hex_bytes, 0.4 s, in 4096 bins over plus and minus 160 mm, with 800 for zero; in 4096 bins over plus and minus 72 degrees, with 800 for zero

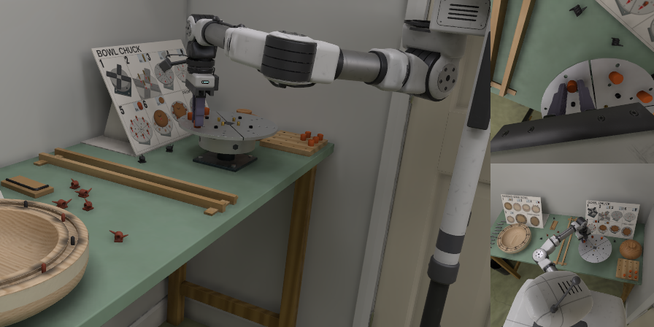R -92 344 1325, 0 100 0, -30 0 95, 21. Base. Camera 468, 3 32 95, 100 -8 0

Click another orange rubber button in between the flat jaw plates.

7E98057C5800800800BB2800800800
